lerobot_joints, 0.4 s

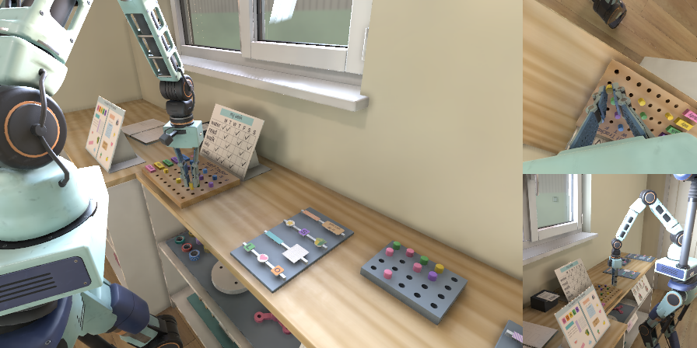R joints -52 39 -1 115 3 25 -13, 301 344 832, 0 1 -100, -89 46 0, 14. Torso joints 380. Base. Camera 204 -481 1281, 33 82 -48, 92 -38 -2
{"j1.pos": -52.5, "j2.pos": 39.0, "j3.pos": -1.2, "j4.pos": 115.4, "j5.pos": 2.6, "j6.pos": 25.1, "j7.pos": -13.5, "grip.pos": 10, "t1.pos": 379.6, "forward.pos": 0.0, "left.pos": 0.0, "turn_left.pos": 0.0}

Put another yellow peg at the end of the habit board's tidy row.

{"j1.pos": -52.6, "j2.pos": 39.8, "j3.pos": -1.2, "j4.pos": 115.1, "j5.pos": 2.6, "j6.pos": 24.7, "j7.pos": -13.4, "grip.pos": 6, "t1.pos": 379.5, "forward.pos": -0.1, "left.pos": 0.1, "turn_left.pos": 0.0}
